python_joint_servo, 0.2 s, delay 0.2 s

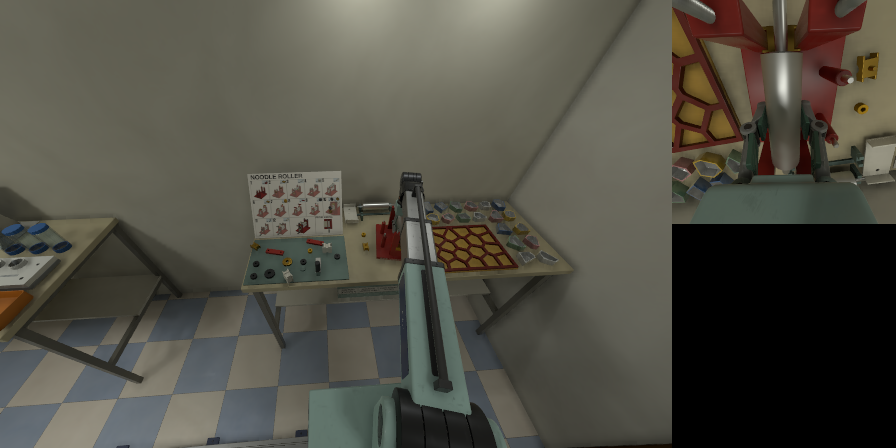R joints 13 92 137 126 -1 -102 -3, 715 -162 86, -17 3 -99, 17 98 0, 38. Torso joints 605. Base. Camera 38 165 791, 72 -5 -69, -6 -100 0
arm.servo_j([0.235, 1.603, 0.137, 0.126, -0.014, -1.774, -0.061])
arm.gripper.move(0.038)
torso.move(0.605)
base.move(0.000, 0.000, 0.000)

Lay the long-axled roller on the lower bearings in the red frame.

arm.servo_j([0.236, 1.586, 0.137, 0.126, -0.014, -1.757, -0.061])
arm.gripper.move(0.027)
